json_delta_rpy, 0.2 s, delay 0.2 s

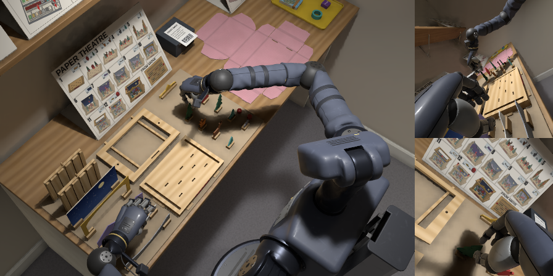R 611 -197 930, 0 0 -100, 100 1 0, 6, tips 15 32 124, 16 61 126, 6 44 74, -10 40 66, -21 39 60. L 447 218 947, 10 -53 -84, -17 83 -54, 31, tips 15 -24 124, 21 -70 126, 4 -70 126, -12 -71 122, -27 -72 109. Base. Camera 83 539 2194, 27 -45 -85, -80 -60 7

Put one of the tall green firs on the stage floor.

{"right": {"position": {"x": 0.3, "y": -0.1, "z": -1.3}}}
